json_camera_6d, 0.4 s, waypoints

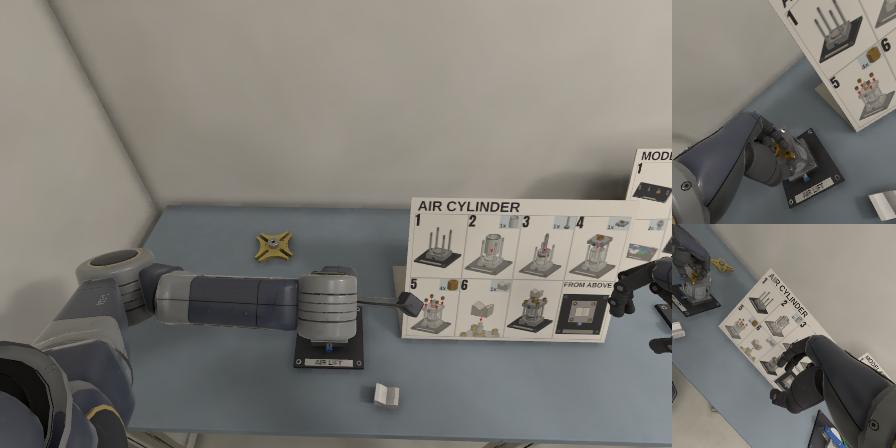R 378 124 408, 0 71 71, -26 -68 68, 34, tips 15 22 125, 23 71 125, 6 71 125, -10 41 66, -21 39 60. L 14 157 598, 1 71 71, -5 71 -70, 11, tips 15 -29 124, 15 -65 125, 6 -43 74, -10 -41 65, -22 -39 59. Base. Head 15 45. Camera 667, 0 -70 -71
{"right": {"position": [0.378, 0.124, 0.408], "rotation": [-0.966, 0.182, -0.182, -0.257, -0.682, 0.685], "gripper": 0.034, "thumb": [0.015, 0.022, 0.125], "index": [0.023, 0.071, 0.125], "middle": [0.006, 0.071, 0.125], "ring": [-0.010, 0.041, 0.066], "little": [-0.021, 0.039, 0.060]}, "left": {"position": [0.014, 0.157, 0.598], "rotation": [0.999, 0.024, -0.044, -0.048, 0.708, -0.704], "gripper": 0.011, "thumb": [0.015, -0.029, 0.124], "index": [0.015, -0.065, 0.125], "middle": [0.006, -0.043, 0.074], "ring": [-0.010, -0.041, 0.065], "little": [-0.022, -0.039, 0.059]}, "base": [0.000, 0.000, 0.000], "head": [0.263, 0.787]}

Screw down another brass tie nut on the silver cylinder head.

{"right": {"position": [0.378, 0.124, 0.408], "rotation": [-0.966, 0.182, -0.182, -0.257, -0.682, 0.684], "gripper": 0.034, "thumb": [0.015, 0.022, 0.125], "index": [0.023, 0.071, 0.125], "middle": [0.006, 0.071, 0.125], "ring": [-0.010, 0.041, 0.065], "little": [-0.021, 0.039, 0.060]}, "left": {"position": [0.014, 0.159, 0.598], "rotation": [0.997, -0.054, 0.051, 0.074, 0.709, -0.702], "gripper": 0.011, "thumb": [0.015, -0.028, 0.124], "index": [0.015, -0.065, 0.125], "middle": [0.006, -0.043, 0.073], "ring": [-0.010, -0.041, 0.065], "little": [-0.022, -0.039, 0.059]}, "base": [0.000, 0.000, 0.000], "head": [0.263, 0.784]}
